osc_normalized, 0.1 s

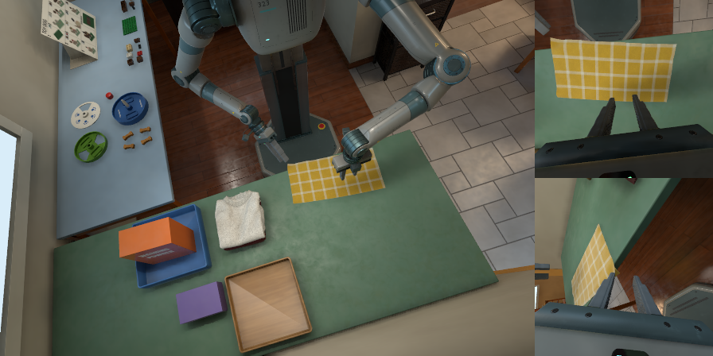R 333 -123 5, 67 36 -65, -51 -41 -75, 42. L 541 105 127, 0 0 -100, -9 100 0, 40. Base. Camera 950 -146 1244, -40 -5 -91, 23 96 -16

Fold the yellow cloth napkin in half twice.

[0.003, 0.002, 0.000, 0.032, 0.014, -0.023, 0.34, 0.000, 0.000, 0.000, 0.000, 0.000, 0.000, 0.37, 0.000, 0.000, 0.000]
